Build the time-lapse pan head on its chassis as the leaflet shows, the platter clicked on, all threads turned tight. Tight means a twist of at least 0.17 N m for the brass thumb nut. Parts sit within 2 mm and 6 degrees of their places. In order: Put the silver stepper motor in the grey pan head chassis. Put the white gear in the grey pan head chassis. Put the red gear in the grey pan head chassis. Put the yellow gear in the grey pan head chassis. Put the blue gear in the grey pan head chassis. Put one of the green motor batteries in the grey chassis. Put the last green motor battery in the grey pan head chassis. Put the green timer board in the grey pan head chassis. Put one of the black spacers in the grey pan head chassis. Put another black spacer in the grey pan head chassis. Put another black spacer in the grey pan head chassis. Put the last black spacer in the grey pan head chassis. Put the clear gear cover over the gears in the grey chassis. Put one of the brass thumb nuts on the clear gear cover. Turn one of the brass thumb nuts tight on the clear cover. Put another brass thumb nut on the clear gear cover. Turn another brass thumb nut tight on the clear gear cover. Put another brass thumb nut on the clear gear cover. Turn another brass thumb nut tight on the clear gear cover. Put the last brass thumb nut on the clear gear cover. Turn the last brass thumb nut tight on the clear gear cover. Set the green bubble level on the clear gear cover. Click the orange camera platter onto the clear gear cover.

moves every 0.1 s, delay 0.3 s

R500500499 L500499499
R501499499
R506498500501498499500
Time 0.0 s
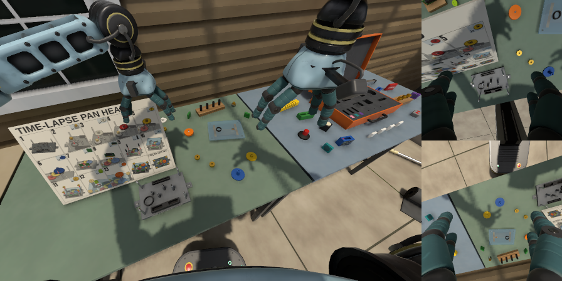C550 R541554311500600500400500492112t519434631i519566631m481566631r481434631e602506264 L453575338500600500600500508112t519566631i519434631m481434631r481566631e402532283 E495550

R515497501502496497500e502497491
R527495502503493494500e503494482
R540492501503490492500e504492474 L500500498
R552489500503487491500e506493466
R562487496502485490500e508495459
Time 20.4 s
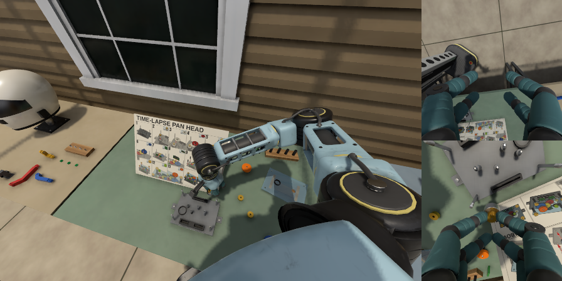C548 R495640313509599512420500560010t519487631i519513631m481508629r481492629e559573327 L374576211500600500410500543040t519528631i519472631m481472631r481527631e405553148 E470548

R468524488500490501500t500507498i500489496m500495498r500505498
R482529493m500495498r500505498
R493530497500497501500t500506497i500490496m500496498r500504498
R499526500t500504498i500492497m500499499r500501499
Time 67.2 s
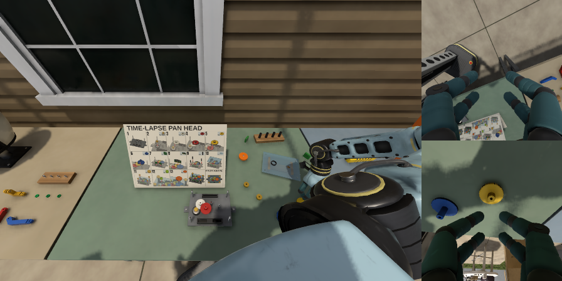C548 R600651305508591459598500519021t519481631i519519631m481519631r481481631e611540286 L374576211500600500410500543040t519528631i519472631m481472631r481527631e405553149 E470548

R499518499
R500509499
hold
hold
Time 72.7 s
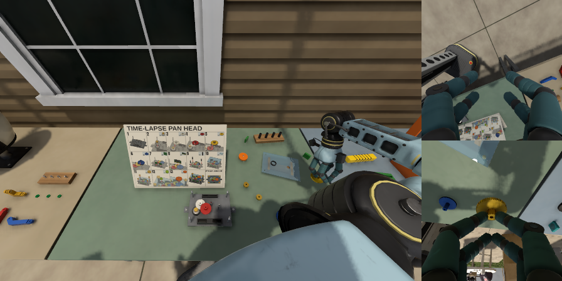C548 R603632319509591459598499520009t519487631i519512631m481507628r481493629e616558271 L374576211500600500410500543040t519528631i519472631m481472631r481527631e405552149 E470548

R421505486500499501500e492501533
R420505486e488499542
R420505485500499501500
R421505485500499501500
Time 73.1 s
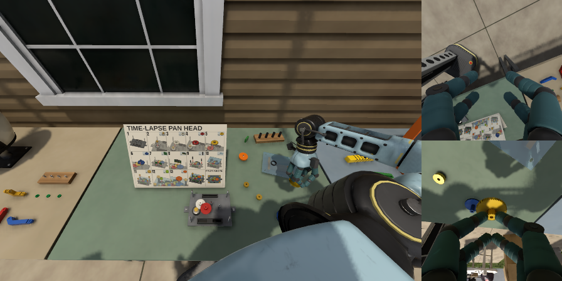C548 R578634315510591459598499521009t519487631i519512631m481507629r481493629e614559279 L374576211500600500410500543040t519528631i519472631m481472631r481527631e405552149 E470548

R420505485
R420506485
R420506485500499502500
R420506485
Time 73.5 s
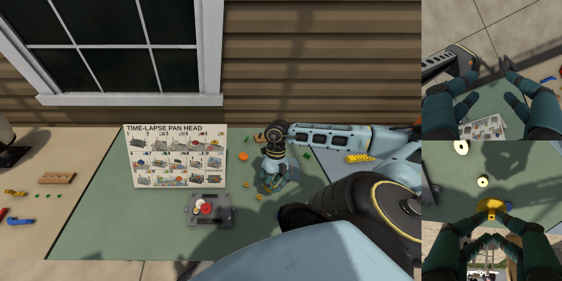C548 R548635310511591460597498523009t519487631i519512631m481507629r481493629e607556298 L374576211500600500410500543040t519528631i519472631m481472631r481527631e405552149 E470548

R420506485500499502500
R422507485
R427509485
R440514487500500502500
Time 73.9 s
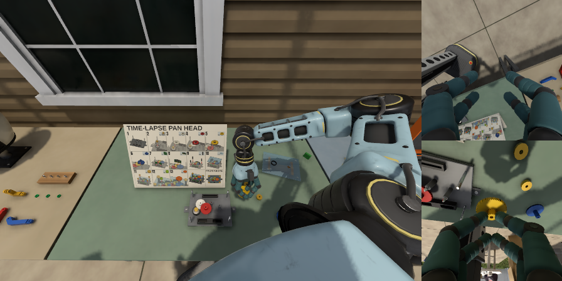C548 R525637306512591460597498525009t519487631i519512631m481507629r481493629e587555319 L374576211500600500410500543040t519528631i519472631m481472631r481527631e405552149 E470548

R455518490
R474519494
R487516498e482505504
R496511500501500501500e491501502
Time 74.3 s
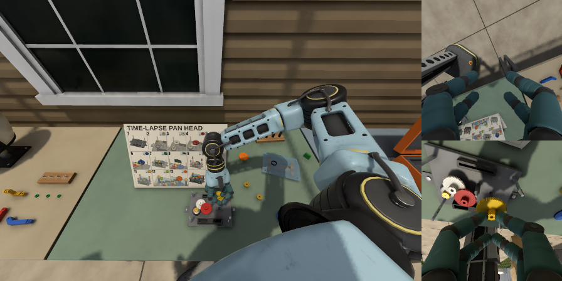C548 R505642302512590459597499525009t519487631i519512631m481507629r481493629e567558329 L374576211500600500410500543040t519528631i519472631m481472631r481527631e406552148 E470548

R499505500e496499501
Re499501500
hold
hold
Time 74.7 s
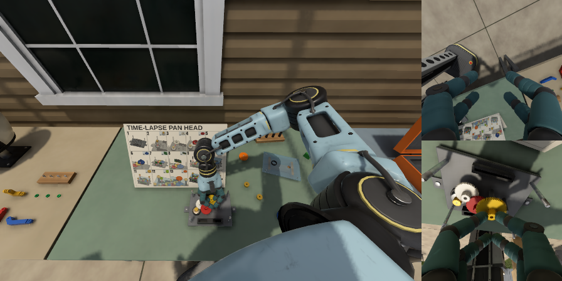C548 R501646302511591459597499526009t519487631i519512631m481507629r481493629e562560330 L374576211500600500410500543040t519528631i519472631m481472631r481527631e405552148 E470548

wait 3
R502500500
hold
hold
R502499499
hold
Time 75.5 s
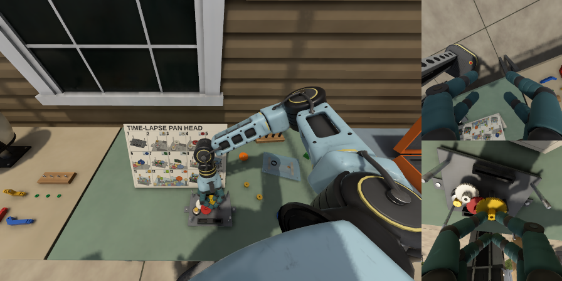C548 R501646302511591460597500525009t519487631i519512631m481507629r481493629e562560330 L374576211500600500410500543040t519528631i519472631m481472631r481527631e405552148 E470548

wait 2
R501501500
R500502500499500500500t500504499i500490496
R500504500
R500506500499500499500
R501507500
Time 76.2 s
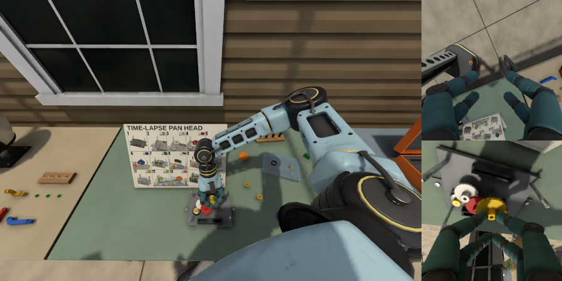C548 R501646302511591460597500525009t519487631i519512631m481507629r481493629e562560330 L374576211500600500410500543040t519528631i519472631m481472631r481527631e405552148 E470548

R501508499
R501509500
R501510500
R501510500t500505498i500492497
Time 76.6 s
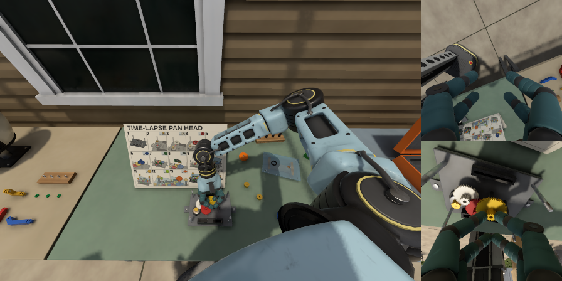C548 R501648302512590459597499525008t519487631i519511631m481507629r481493629e561561330 L374576211500600500410500543040t519528631i519472631m481472631r481527631e405552149 E470548

hold
hold
hold
R502507500
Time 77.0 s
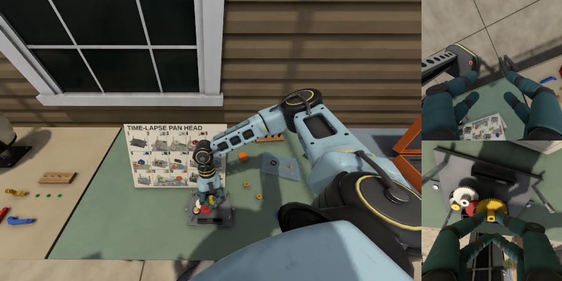C548 R500649303512591460597499525008t519487630i519512630m481507629r481493629e560562331 L374576211500600501410500543040t519528631i519472631m481472631r481527631e405552150 E470548

R502505500
R502501500
R502498500
R501496500
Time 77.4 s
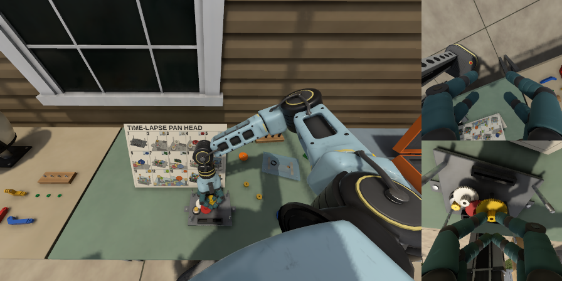C548 R501648303512591460597499525008t518487630i519512629m481507629r481493629e561561331 L374576211500600501410500543040t519528631i519472631m481472631r481527631e405552149 E470548

R501494500
Ri500493498m500501500r500499500
Rt500504499i500495499m500502501r500498501
hold
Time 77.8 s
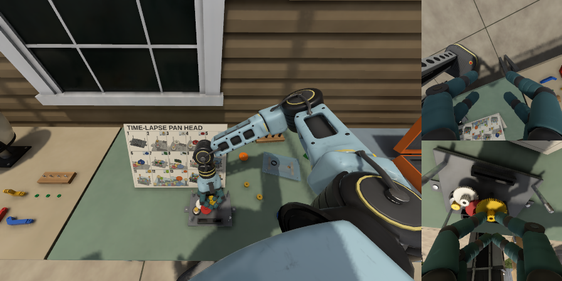C548 R501648302512590459597499525009t519487630i519512630m481507629r481493629e561561330 L374576211500600500410500543040t519528631i519472631m481472631r481527631e405552148 E470548

Rt500503499
Ri500494498
hold
hold
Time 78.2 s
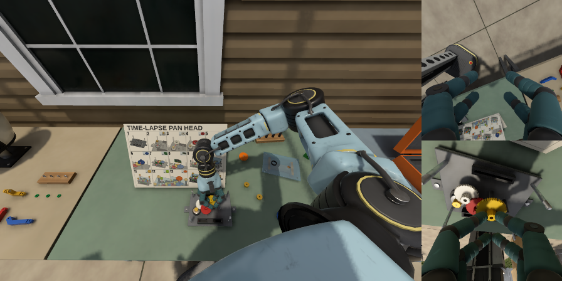C548 R501647302512590459597499525009t519487631i519512631m481508629r481491629e561561330 L374576211500600500410500543040t519528631i519472631m481472631r481527631e405552149 E470548

hold
R501502499
R501503500
R501505500
R502507500
R502509500
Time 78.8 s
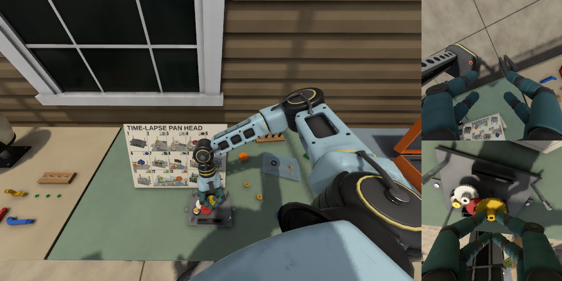C548 R501647302512590459597499525009t519487631i519512631m481508629r481491629e561561330 L374576211500600500410500543040t519528631i519472631m481472631r481527631e405552149 E470548

R502510500
R502511499
hold
R502510500t500504499i500493498m500499499r500501499
